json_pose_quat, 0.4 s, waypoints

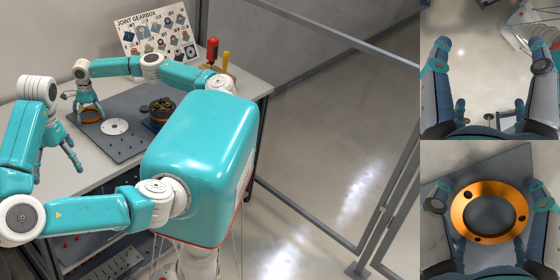R 624 -306 876, 0 0 -100, -2 -100 0, 126, tips 0 -70 123, 69 0 123, 0 70 123, -70 0 123. L 322 270 1204, 0 0 -100, 0 -100 0, 126, tips 0 73 123, 73 0 123, 0 -73 123, -73 0 123. Base. Camera -266 888 1947, 21 -74 -64, -94 -33 6
{"right": {"position": [0.624, -0.306, 0.876], "rotation": [0.000, 1.000, -0.009, -0.002], "gripper": 0.126, "thumb": [0.000, -0.070, 0.123], "index": [0.069, 0.000, 0.123], "middle": [0.000, 0.070, 0.123], "ring": [-0.070, 0.000, 0.123]}, "left": {"position": [0.322, 0.270, 1.204], "rotation": [0.000, 1.000, 0.000, -0.001], "gripper": 0.126, "thumb": [0.000, 0.073, 0.123], "index": [0.073, 0.000, 0.123], "middle": [0.000, -0.073, 0.123], "ring": [-0.073, 0.000, 0.123]}, "base": [0.000, 0.000, 0.000]}

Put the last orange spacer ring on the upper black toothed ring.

{"right": {"position": [0.624, -0.307, 0.876], "gripper": 0.108, "thumb": [0.000, -0.062, 0.124], "index": [0.062, 0.000, 0.124], "middle": [0.000, 0.063, 0.125], "ring": [-0.063, 0.000, 0.124]}, "left": {"rotation": [0.000, 1.000, 0.000, 0.000]}}
